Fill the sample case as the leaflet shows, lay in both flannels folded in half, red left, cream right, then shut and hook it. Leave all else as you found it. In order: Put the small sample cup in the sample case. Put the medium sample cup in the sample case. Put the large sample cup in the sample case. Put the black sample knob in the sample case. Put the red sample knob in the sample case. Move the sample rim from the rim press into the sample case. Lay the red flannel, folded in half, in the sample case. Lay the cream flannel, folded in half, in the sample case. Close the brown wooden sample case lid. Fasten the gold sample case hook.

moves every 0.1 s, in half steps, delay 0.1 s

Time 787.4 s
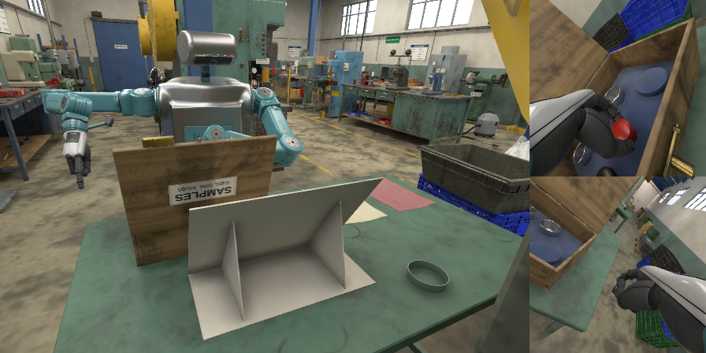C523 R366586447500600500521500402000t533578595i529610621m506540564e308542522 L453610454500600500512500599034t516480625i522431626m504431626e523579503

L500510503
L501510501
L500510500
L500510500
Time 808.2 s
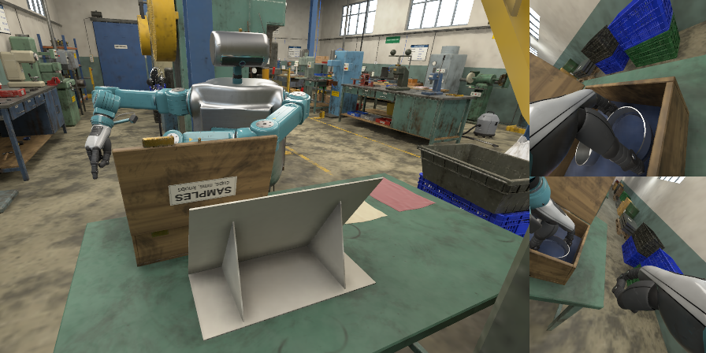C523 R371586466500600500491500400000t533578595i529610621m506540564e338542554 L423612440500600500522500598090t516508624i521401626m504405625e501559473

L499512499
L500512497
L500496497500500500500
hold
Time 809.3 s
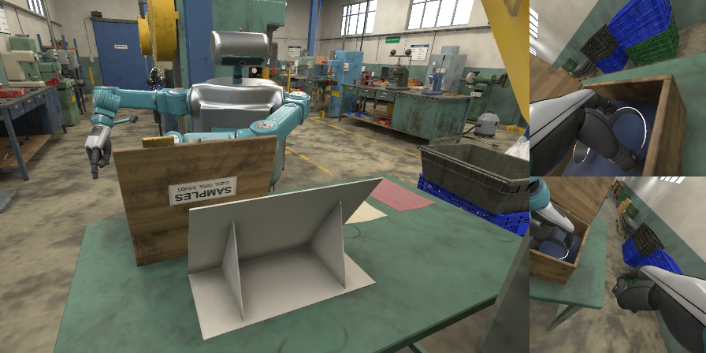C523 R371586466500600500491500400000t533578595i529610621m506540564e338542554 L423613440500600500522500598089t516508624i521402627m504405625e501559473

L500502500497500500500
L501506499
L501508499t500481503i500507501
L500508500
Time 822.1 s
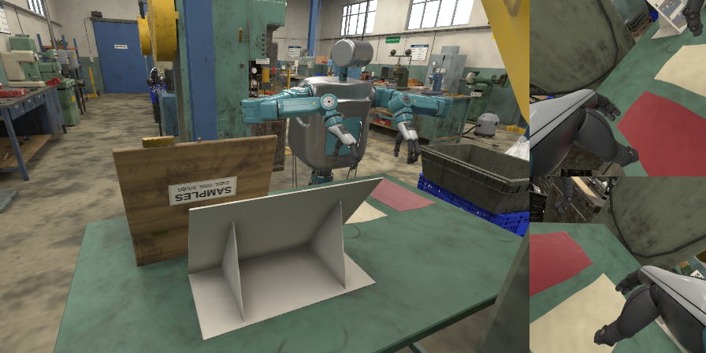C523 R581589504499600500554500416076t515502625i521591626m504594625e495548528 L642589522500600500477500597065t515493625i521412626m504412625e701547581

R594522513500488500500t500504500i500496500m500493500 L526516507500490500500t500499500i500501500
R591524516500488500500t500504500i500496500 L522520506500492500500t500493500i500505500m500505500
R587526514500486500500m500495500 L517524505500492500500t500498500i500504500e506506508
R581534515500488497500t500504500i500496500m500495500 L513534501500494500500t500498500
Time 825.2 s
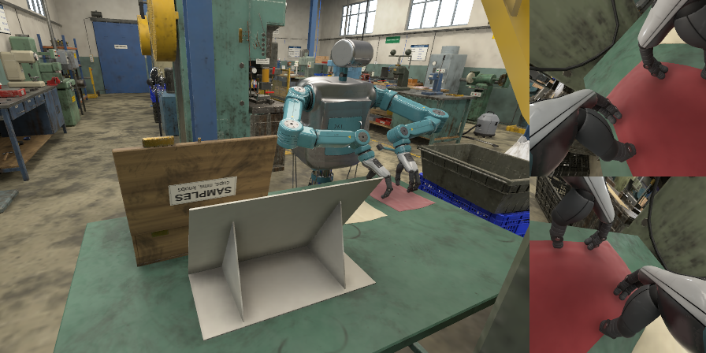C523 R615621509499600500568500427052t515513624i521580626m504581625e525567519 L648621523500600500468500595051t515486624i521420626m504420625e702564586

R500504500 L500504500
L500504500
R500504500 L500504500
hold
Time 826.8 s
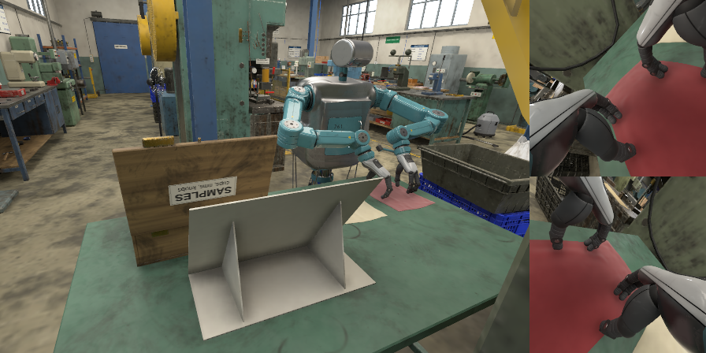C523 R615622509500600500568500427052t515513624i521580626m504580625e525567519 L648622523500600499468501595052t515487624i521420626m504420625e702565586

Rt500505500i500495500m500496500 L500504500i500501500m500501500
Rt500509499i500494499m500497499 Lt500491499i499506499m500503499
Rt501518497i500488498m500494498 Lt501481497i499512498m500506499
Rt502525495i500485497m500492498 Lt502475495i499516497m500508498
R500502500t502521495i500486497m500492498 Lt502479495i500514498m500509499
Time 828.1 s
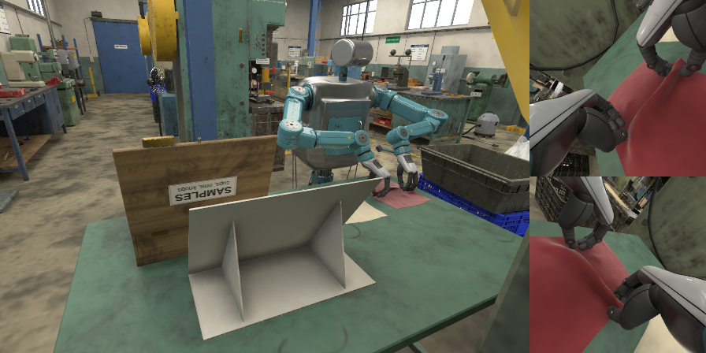C523 R615622508500600499568500427010t516536622i521560624m504563624e525567520 L648622523500600499468501595007t516461621i521441623m504437623e702565587

R499506501t500495501i500503501m500501501 Lt499507502i500496501m500499501
Rt500498502i500500501m500498501 Lt499505503i501499502m500502502
R499504501 Lt499506502i501496501m500497501
Ri500499501m500497501 L501504501t500497500i500502500m499500500
Rt500505499i500497499m500499500 Lt501487496i499509497m500504499
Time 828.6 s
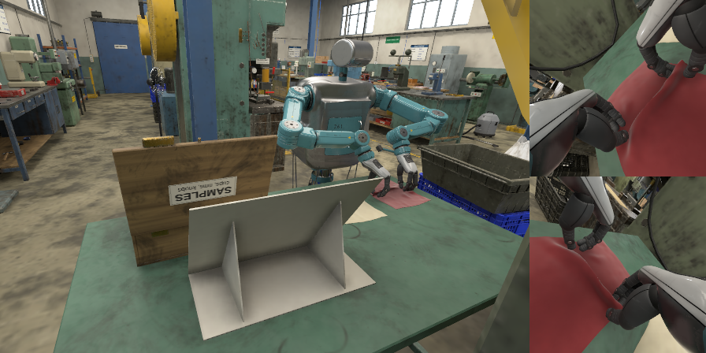C523 R615622509500600500568500427011t516535623i521561625m504562625e525567519 L648622523500600499468501595008t516463623i521440625m504439625e702565586

R499506499t501514495i500491497m500495498 Lt502482494i499513496m500507498
R499504499t502518494i500489496m500494498 Lt502485494
Rt502516494i499490497m500494498 Lt501489495i500508497m500504499
Ri499491497 Li500509497
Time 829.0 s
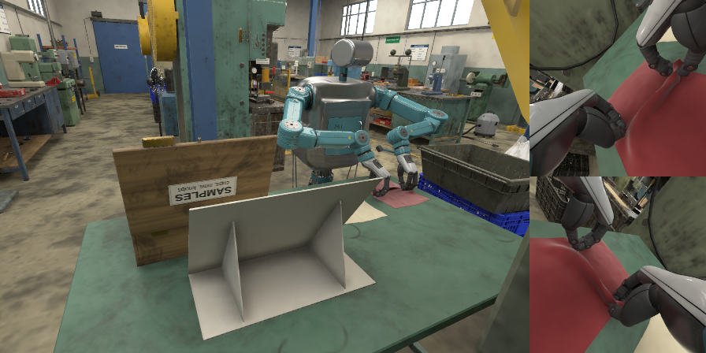C523 R615622509500600500568500427000t516542621i521556623m504558623e525567519 L648622523500600500468500595000t515453620i521446623m504443623e702565587

R500502500t502514494i499490496m500496499 Lm500503500
R500504500t502515494i500489496 Lt503490496
Lt503489496i499510496m500503499
R500500500m500497499 L500500500t500506504i500500502m500500502
Rt502516494i499488496m500496499 Lm500501502
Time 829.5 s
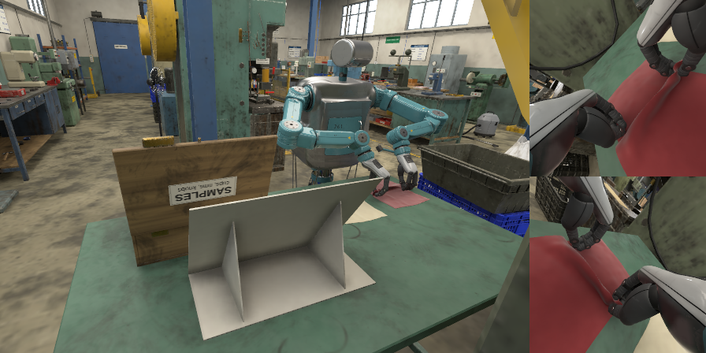C523 R615622509500600500568500427000t516543622i521556624m504555623e525567520 L648622523500600500468500595000t515452621i522446624m504446623e702565587

Lt500504503i500501501
Rt501516493i498487495 Lt501499502i500504501m500504501
Rt501517493i499486495m501496499 Lt501497500i500504500m500504500
Rt502517492m501496498 Lt501496500i500505499m500505500
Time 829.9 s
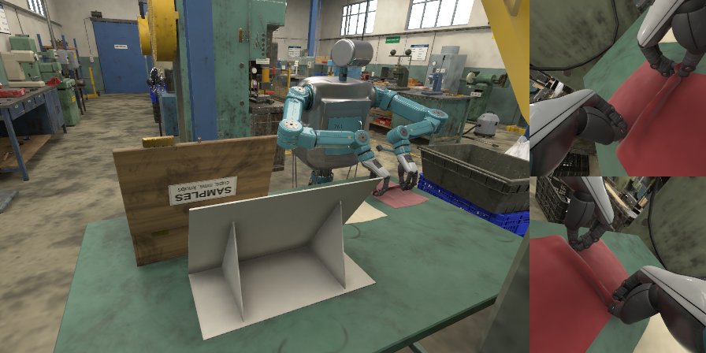C523 R615622509500600500568500427000t516543622i521556625m504554624e525567519 L648622523500600499468501595000t514458625i522447626m504448625e702565587

Lt501495500i499505499
Rt501518492i498486494m500495498 Lt502490496i499508497m500503498
Rt501518492 Lt503480492i498514495m501506497
Rm500496498 Lt503473488i497520491m501509495
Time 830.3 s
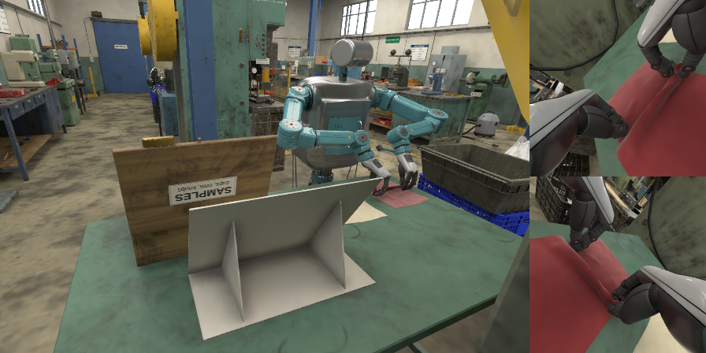C523 R615622509500600500568500427000t516543623i521555625m504553624e525567519 L648622523500600500468500595000t514456625i522449626m504451625e702565587

Rm500496498 L500498500
L500492500i497518492
L499484499
L499480499t504476490
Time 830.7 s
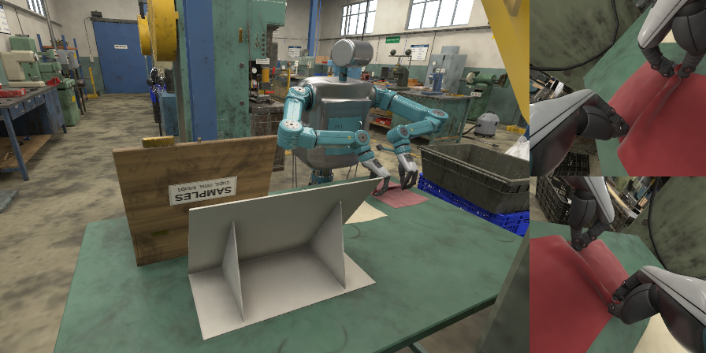C523 R615622509500600500568500427000t516543623i521556625m504553624e525567519 L648620523500600500468500595000t514454624i522450625m504451625e702564586

L499478499t503482493i498512495m500505497
L500480500500498500500t502493497i499505498m500501499
L497482506500496500500t502507499i500492501m500493500
L495486512500496500500t501506500i500497500m500499500
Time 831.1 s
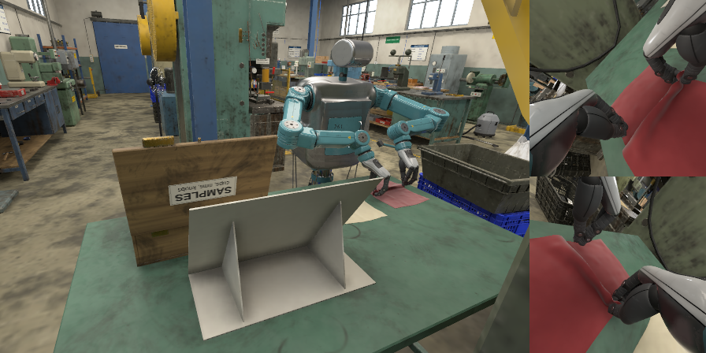C523 R615622509500600500568500427000t516543623i521555625m504553624e525567519 L648616523500600500467500594000t514456624i521448626m504450625e702562586

L495494514500496500500t501506500i500495500m500495501
L495504514i500500499
L495514512t500507500i500494499m500492500
L496520507t500511500i500489500m500488500
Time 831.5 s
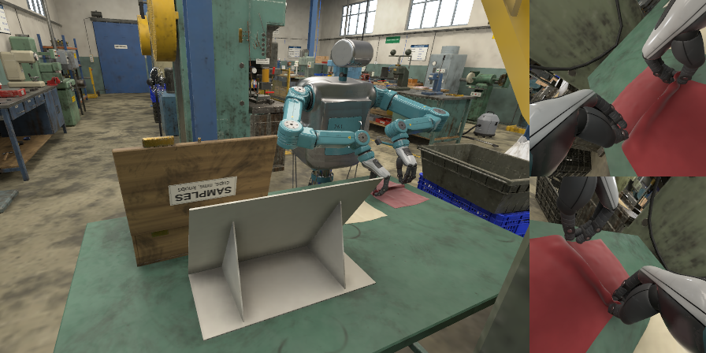C523 R615622509500600500568500427000t516543623i521555625m504553624e525567519 L647616526500600500465500594001t515461624i521445625m504445626e702563586

L499520501t500516500i500484500m500485500
L500518500t500518500i500482500m500483500
L500514500t500517500i500484500m500484500
L500510500
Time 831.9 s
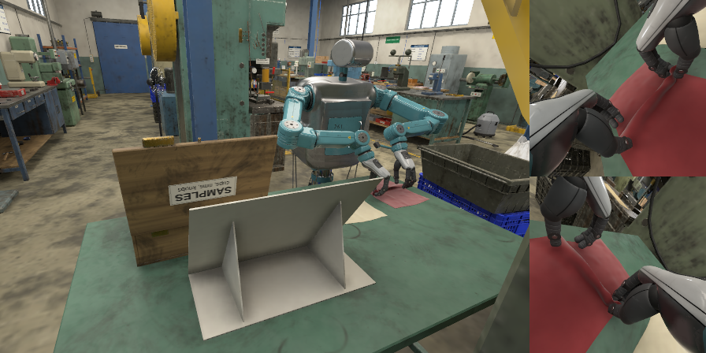C523 R615622509500600500568500427000t516543623i521555625m504553624e525567519 L647620527500600500465500594041t515481624i521425625m504425625e702565587

hold
hold
hold
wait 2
L503504497
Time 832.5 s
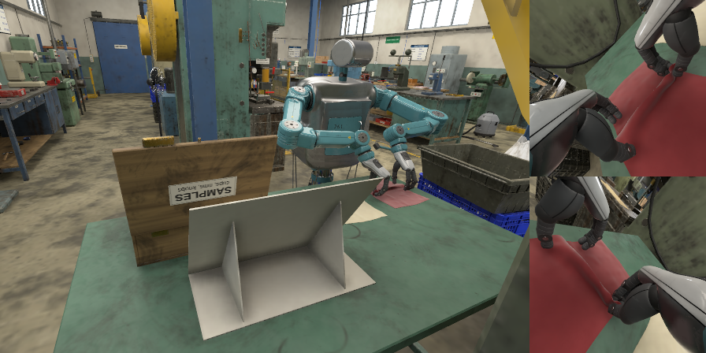C523 R615622509500600500568500427000t516543623i521555625m504553624e525567519 L647621527500600500465500594052t515487624i521420625m504420625e702566587

L503508494
L501510496
L501508499
L500506500
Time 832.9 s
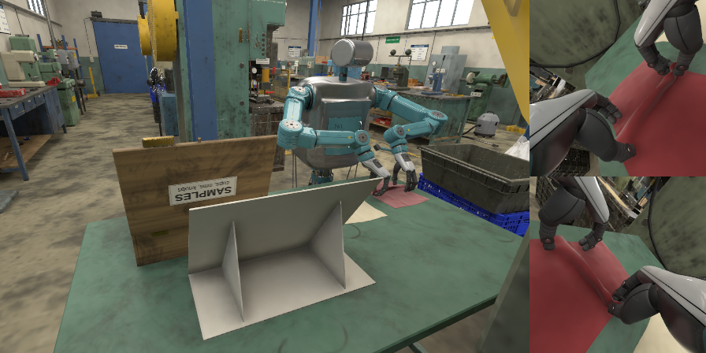C523 R615622509500600500568500427000t516543623i521556625m504553624e525567519 L647622526500600499465501594052t515487624i521420625m504420625e702566587

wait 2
Lt501496500i500502500m500502500
L500504500t501493500i500505500m500505500
L500502500
Lt500495500i500505500m500505500
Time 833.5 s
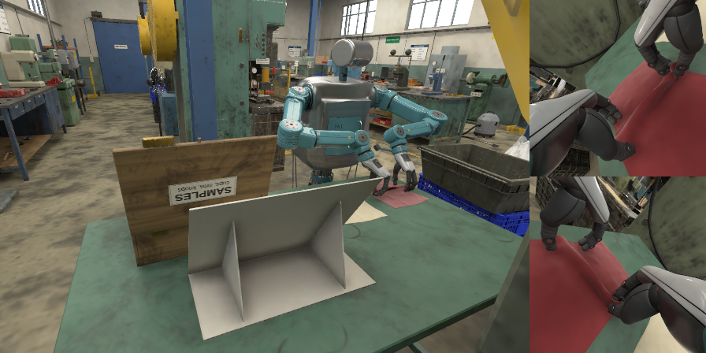C523 R615622509500600500568500427000t516543623i521555625m504553624e525567519 L647622526500600499465501594046t515484624i521422625m504423625e702566587

Lt500496500i500505500m500504500
Lt500496500i500505500m500504500
Lt500496500i500505500m500504500
Lt500496500i500505500m500504500
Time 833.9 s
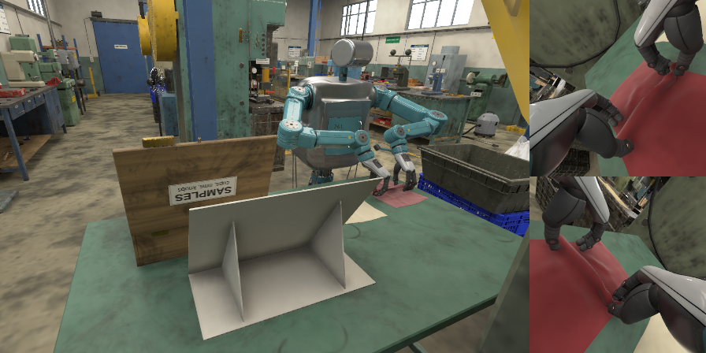C523 R615622509500600500568500427000t516543623i521555625m504553624e525567519 L647622526500600500465500594036t515479624i521428625m504428625e702566587

Lt500496500i500505500m500504500
Lt500496500i500505500m500504500
L501504501t500495500i500505500m500504500
Lt500495500i500505500m500504500
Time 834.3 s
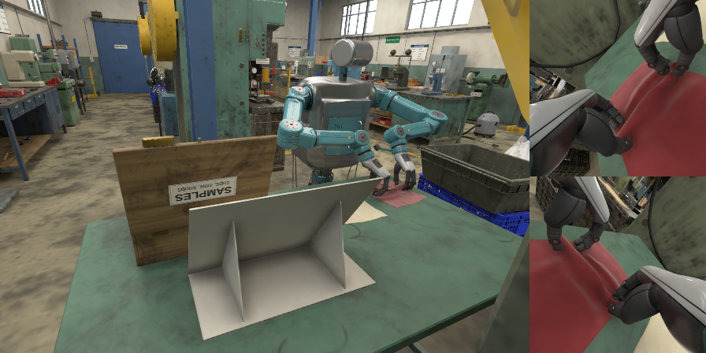C523 R615622509500600500568500427000t516543623i521555625m504553624e525567519 L647622526500600500465500594026t515475625i521434625m504433625e702566587

Lt500495500i500505500m500504500
Lt500495500i500505500m500504501
L500504500t500495500i500506500m500504501
Lt500495500i500506500m500505500
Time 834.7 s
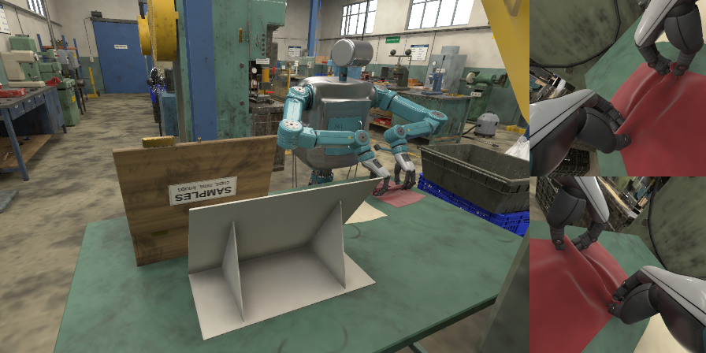C523 R615622509500600500568500427000t516543623i521555625m504553624e525567519 L647622526500600499465501594016t515470625i521439626m504438625e702566587

Lt500495500i500506500m500505500
Lt500495500i500506500m500505500
Lt500494500i500506500m500505500
Lt500493500i500507499m500506500
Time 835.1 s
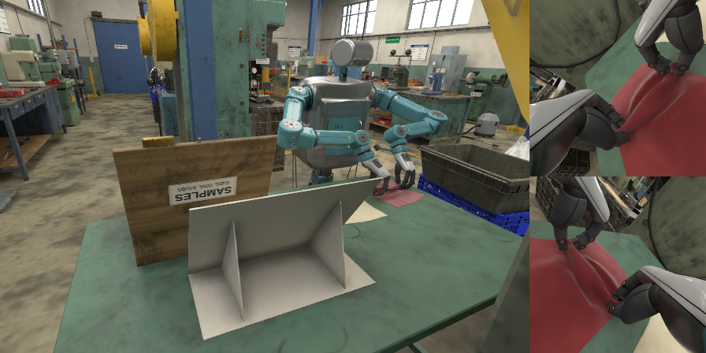C523 R615622509500600500568500427000t516543623i521555625m504553624e525567519 L647622526500600499465501594006t515466625i522445627m504444626e702566587

Lt500497499i500508498m500506499
Lm500506499
Li499504499m500507499
Lt500494498i499504498m500501499
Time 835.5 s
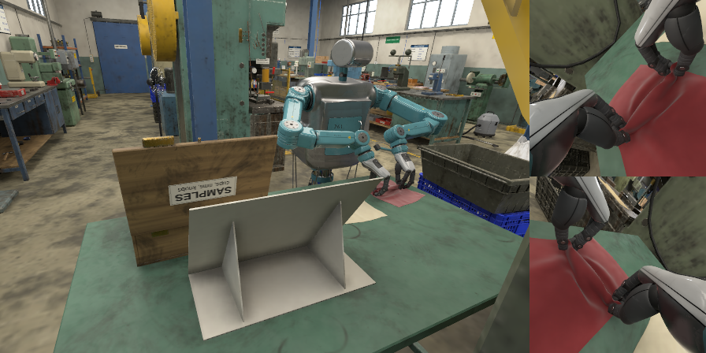C523 R615622509500600500568500427000t516543623i521555625m504553624e525567519 L647622526500600499465501594003t515466625i522449626m504448626e702566587

Lt501484496i498509497m500503498
Lt502476492i498514494m501505496
Lt503471489i498517492m501508496
hold
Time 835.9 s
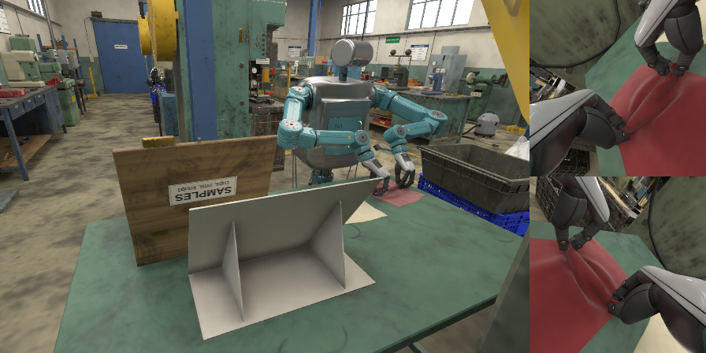C523 R615622509500600500568500427000t516543623i521555625m504553624e525567519 L647622526500600500465500594000t515465625i522449626m504449625e702566587

Li497518492
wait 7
L501502501
R499492499 L501494501
R499480499 L503482500
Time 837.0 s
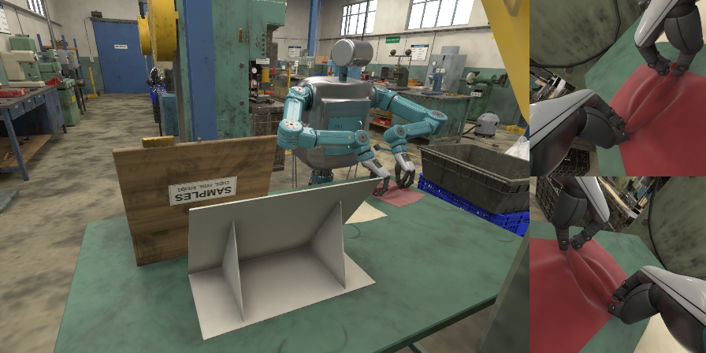C523 R615622509500600500568500427000t516543623i521556625m504553624e525567519 L647622526500600500465500594000t515464625i521449626m505449625e702566587

R500466500 L501470499
R500462500 L499466499
R500462500 L499464499
R500462500 L499462499
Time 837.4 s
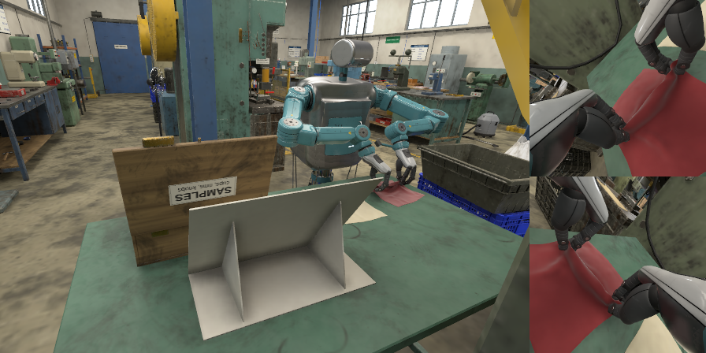C523 R615616509500600500568500427000t516543623i521556625m504553624e525565519 L647616526500600500465500594000t515464625i521449626m505449625e702564587

R501460499 L499460501
R501460499 L499460501
R501460499 L500462500e503474494
R501460499 L501462499
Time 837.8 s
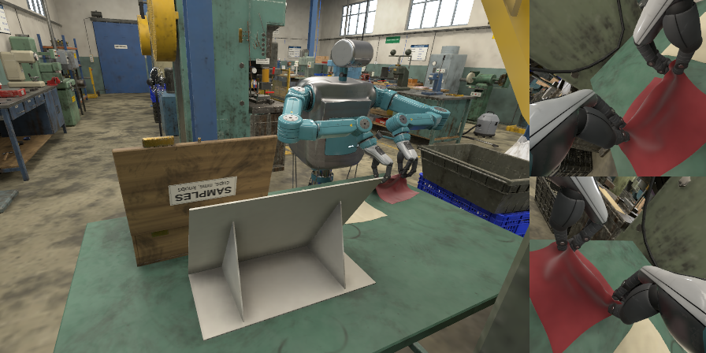C523 R615607508500600500568500427000t516543623i521556625m504553624e525561518 L647608526500600500465500594000t515464625i521449626m505449625e703560586

R500460500e503474494 L503462500
R501462501e503474494 L503462500
R500462500 L501460501
R500460500 L500460500
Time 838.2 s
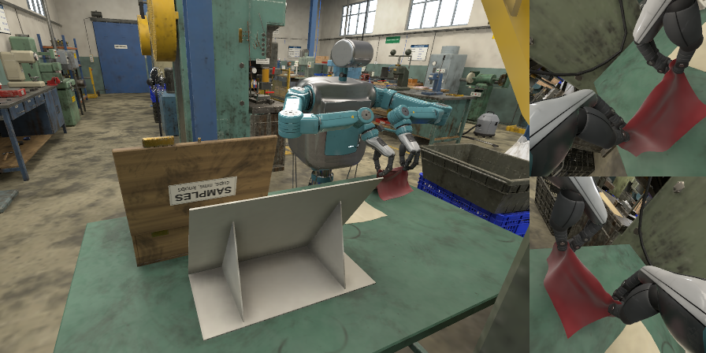C523 R615599508500600500568500427000t516543623i521556625m504553624e526556516 L647600526500600500465500594000t515464625i521449626m505449625e703555585

R501460501 L500460500
R501462501500502500500 L503462500
R503468500 L503466500
R500472500 L503470500
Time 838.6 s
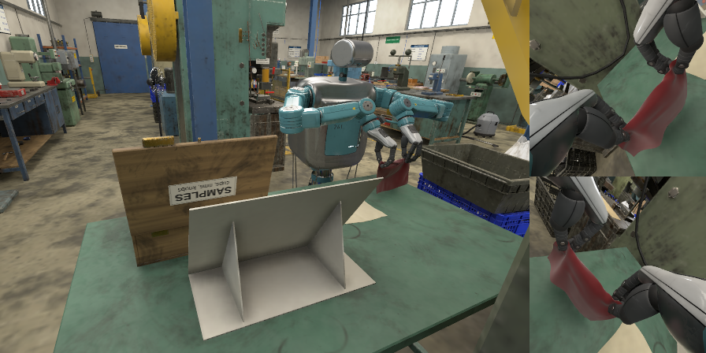C523 R615591509500600500567500426000t516543623i521556625m504553624e526552516 L648591526500600500465500594000t515464625i521449626m505449625e703551584

R500476500 L501476499501502501500
R500480500 L501482499
L501490499500500500500
L500496500
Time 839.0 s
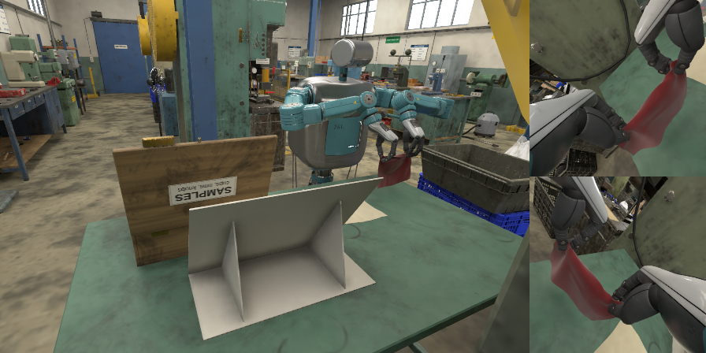C523 R615585509500600500567500426000t516543623i521556625m504553624e527549515 L648586526499600500466500594000t515464625i521449626m505449625e704548584

R500500500
L500500500
hold
hold
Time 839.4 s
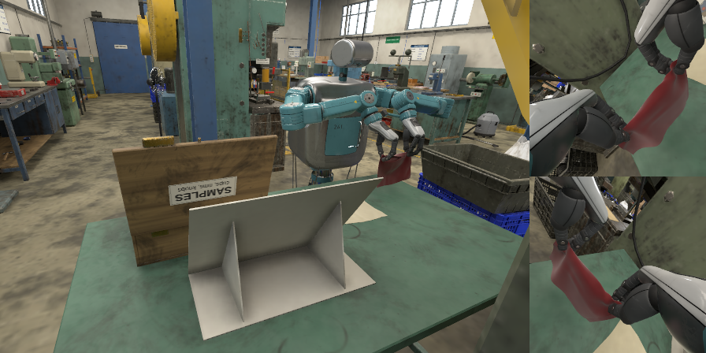C523 R615585509500600500567500426000t516543623i521556625m504553624e527549515 L648585526500600500466500594000t515464625i521449626m505449625e704548584

hold
R501502501
hold
hold
hold
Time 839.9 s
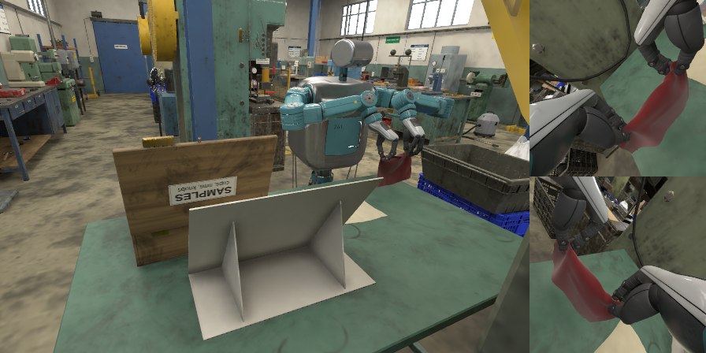C523 R615585509500600500567500426000t516543623i521556625m504553624e528549515 L648586526500600500466500594000t515464625i521449626m505449625e704548584

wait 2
R501498501 L503500500500502500500
R510496507500506500500 L514496499500506500500
R523492513500512500500 L527492497500512500500e522490526
R535490518500516500500 L541488497500516500500
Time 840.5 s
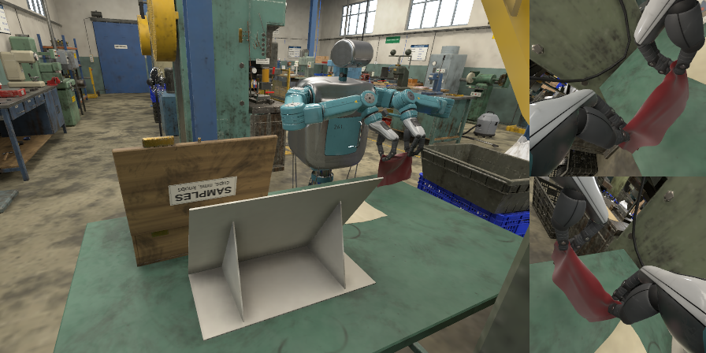C523 R616585509500600500566500425000t516543623i521556625m504553624e529549515 L649585526500600500468500595000t515464625i521449626m505449625e705548585

R541488521500518500500 L549488496500518500500
R542488522499520501500 L552488496500520500500
R544488523497522500500 L551488495500522500500
R544490523499520499500e565484505 L551488495500522500500
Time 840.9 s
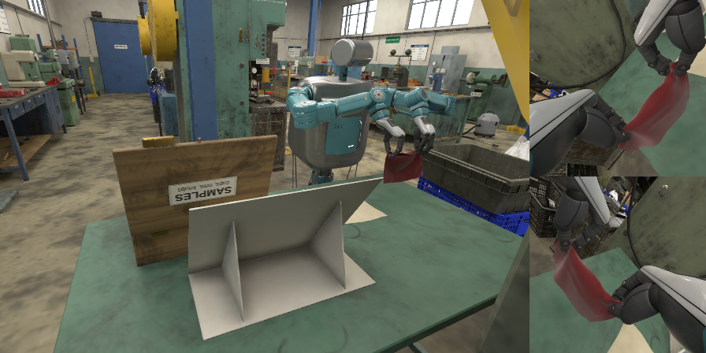C523 R624582513499600500556500417000t516543623i521556625m504553624e541547515 L659583525500600500480500598000t515464625i521449626m505449625e711547593

R544490523500520500500 L549490496499520501500
R545492522500520500500 L549492496497520500500
R545494522500520500500e564478515 L551494498499520499500
R545494522500520500500e563464520 L551494498500520500500
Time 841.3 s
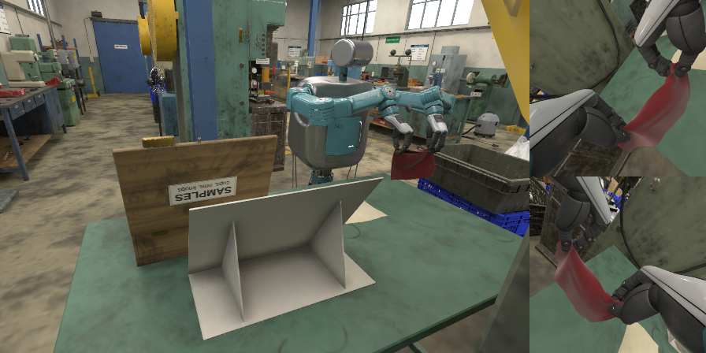C523 R634580518499600500542500409000t515543623i521556625m504553624e555544516 L669581524500600499496501600000t516464625i521449626m505449625e716547602

R545492525500520500500e561460523 L551494498500520500500
R547494526499520499500e559462527 L550494499500520500500
R546496523499520499500e562464532 L547494499500520500500
R548496522500520500500e561464537 L545494498500520500500
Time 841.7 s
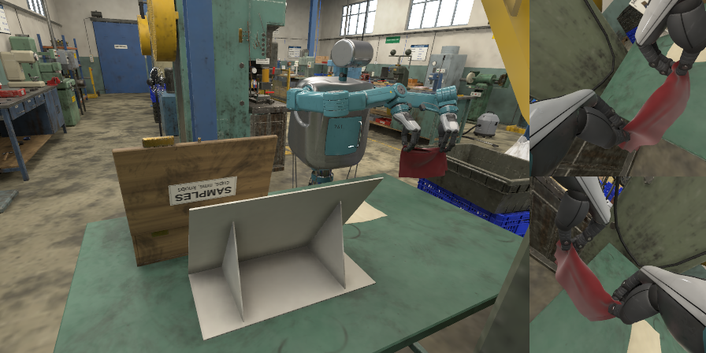C523 R645579524500600499526499403000t515543623i521555625m504553624e572535523 L682579523500600500513500599000t516464625i521449626m505450625e720546609

R548496522500520500500e558466540 L545496498500520500500
R542494519500518500500e551472539 L542498498500520500500
R536496517501516499500e544484535 L535498497500516500500
R530496514500514497500 L528498499500512500500
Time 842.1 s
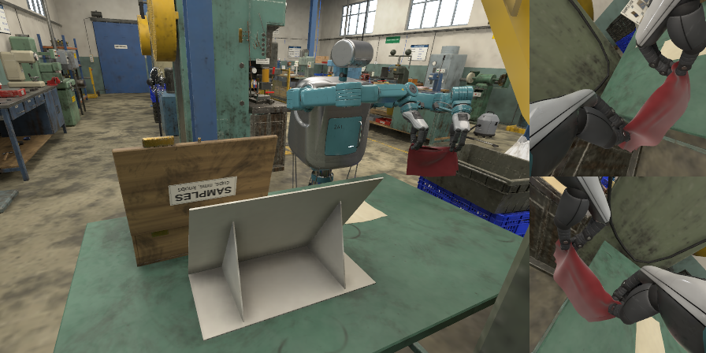C523 R654578528499600500514500401000t515543623i521555625m504553624e581530529 L690579523500600499525501597000t516464625i521449626m505450625e721547611

R525498512499510499500 L521498500500510500500
R515500508 L513500501
hold
hold
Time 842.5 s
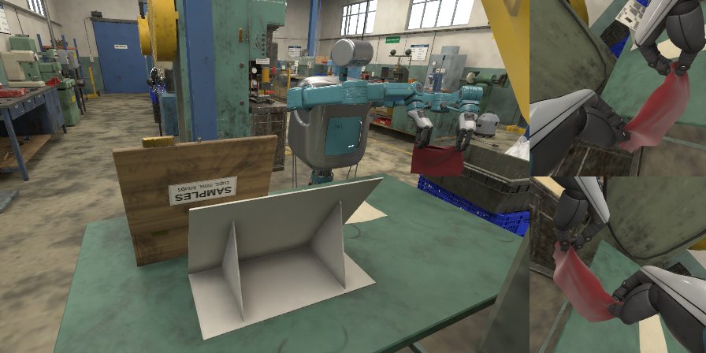C523 R659578530500600499506499400000t515543623i521555625m504553624e587529534 L695578522499600499532501595000t516464625i521449626m505450625e721547612

hold
hold
B501499497
B503495489
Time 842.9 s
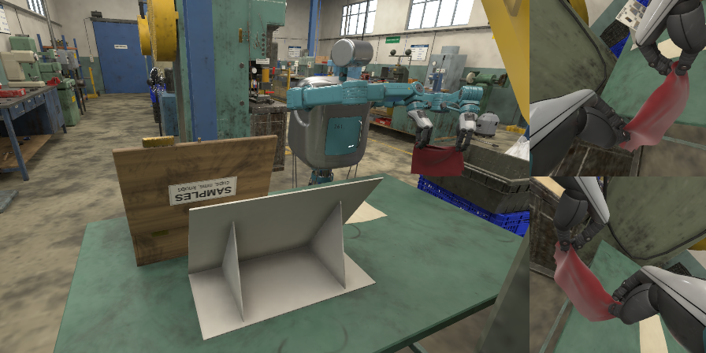C523 R659578530500600499506499400000t515543623i521555625m504553624e587529534 L695578522500600499532501595000t516464625i521449626m505450625e721547611

B506490479
B509486470
B511482461
B513477453
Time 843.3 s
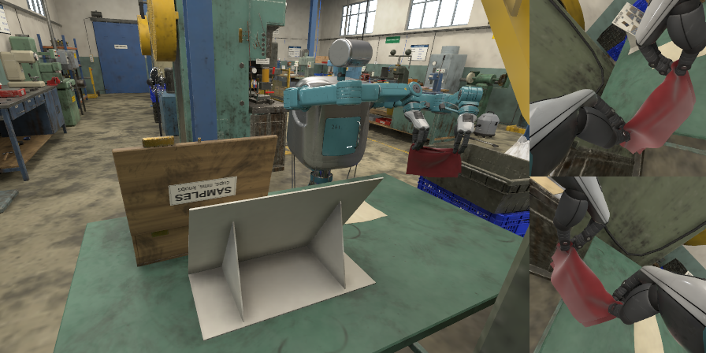C523 R648578521500600499499499400000t515543623i521555625m504553624e574529529 L683578510500600499539501592000t516464625i521449626m505450625e714547594

B515473445
B517471438
B518468432
B519466428
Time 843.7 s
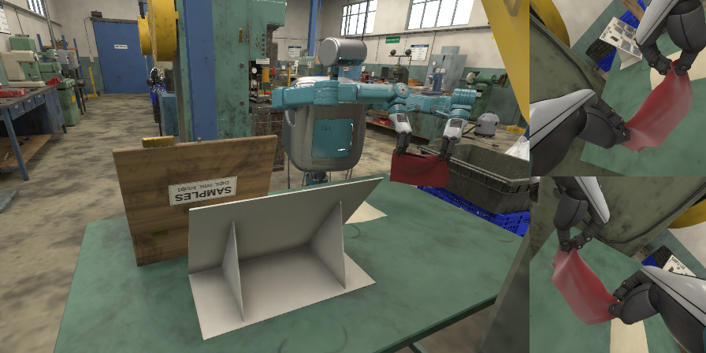C523 R619578501500600499481499402000t515543623i521555625m504553624e546529521 L652578484499600500555501584000t516464625i521449626m505450625e696547559

B520464425
B521463422
B521462421
B521462421
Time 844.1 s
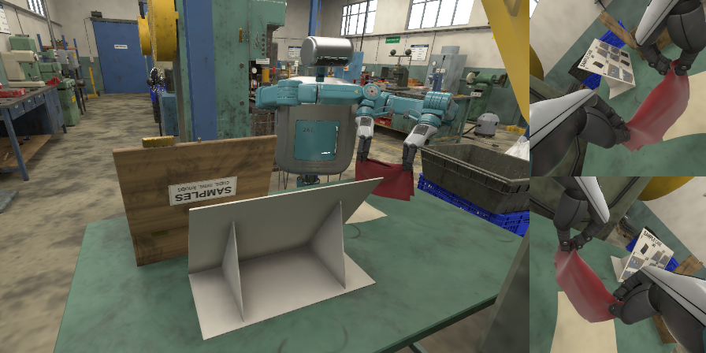C523 R581578484500600500462499408000t515543623i521555625m504553624e519529519 L610578462499600500571501571000t517464625i521449626m505450625e673547530

B520463423
B520465426
L501498501 B519467429
B518469434
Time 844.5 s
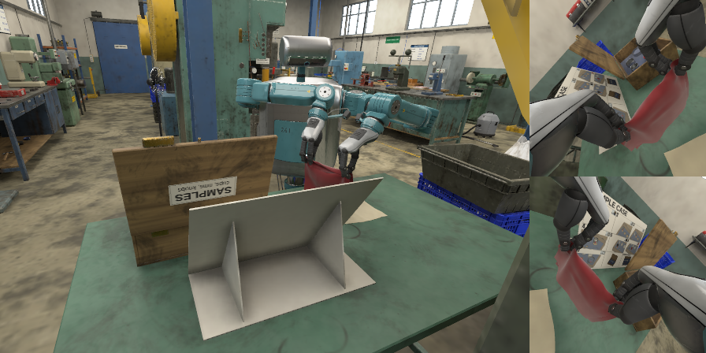C523 R535578476500600500441499419000t515543623i521555625m504553624e482529525 L557578447500600500585500552000t517464625i521449626m505450625e634547499

B516471440
B514475447
B512479455
B511483463
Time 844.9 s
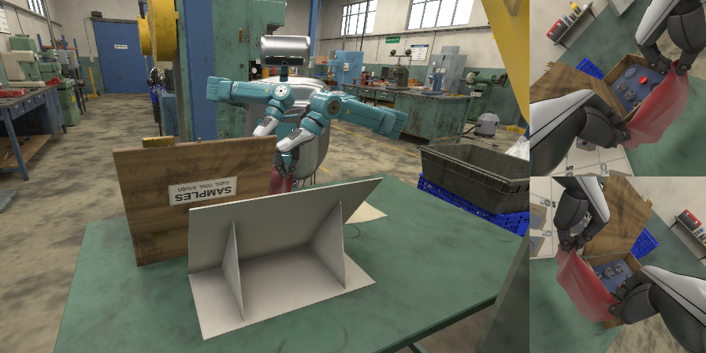C523 R493578478500600500426500433000t515543623i521555625m504553624e450529537 L510578445500600500594500533000t517464625i521449626m505451625e593547478

B508487472
B505491481
B503496491
hold
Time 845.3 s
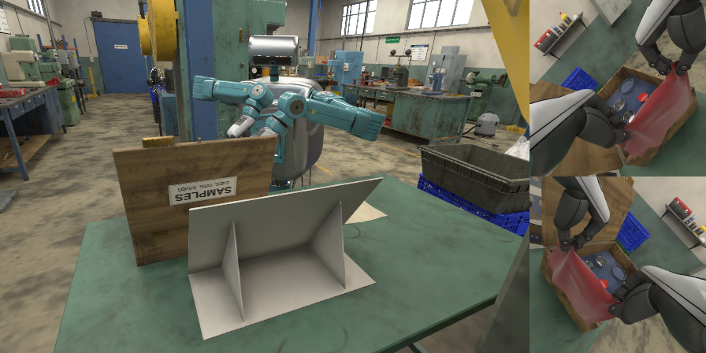C523 R479578480500600500421500439000t515543623i521555625m504553624e442529542 L493578446500600500596500526000t517464625i521449626m505451625e581547475

hold
hold
hold
hold
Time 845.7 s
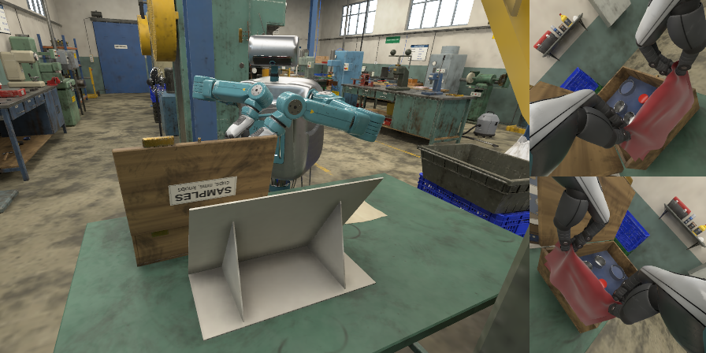C523 R479578480499600500421499439000t515543623i521555625m504553624e442529542 L493578446499600500597501526000t517464625i521449626m505451625e581547474

hold
hold
R493504496 L494504495
R485508489 L488508489
R478512483 L481512485
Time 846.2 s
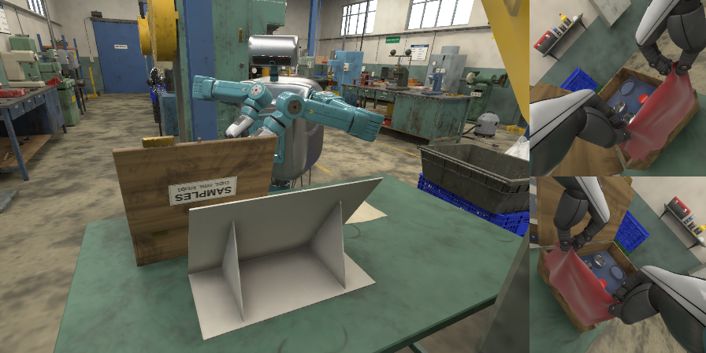C523 R478578480499600500421499439000t515543623i521555625m504553624e441530542 L492579445499600500596501526000t517464625i521449626m505451625e579547474

R474514481 L479514484
R475516483 L481516482500498500500
R478518483500498500500 L479516481
R479518481 L479518481
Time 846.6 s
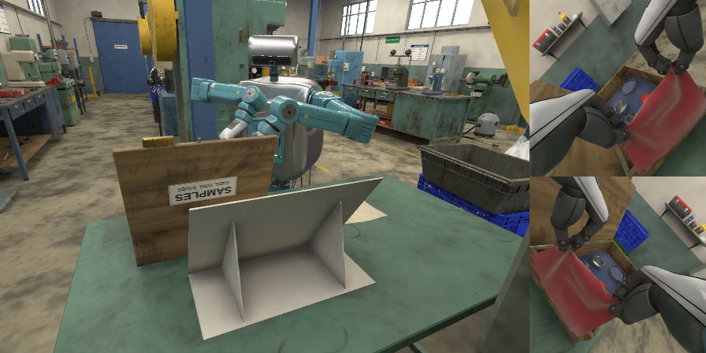C523 R473581476499600500421499439000t515543623i521555625m504553624e440531542 L488581442499600500596500527000t517464625i521449626m505451625e576548473

R481520482 L481518485
R479520484500498500500 L482520487499498499500
R481522485 L484522485
R478522485 L484522485499498501500
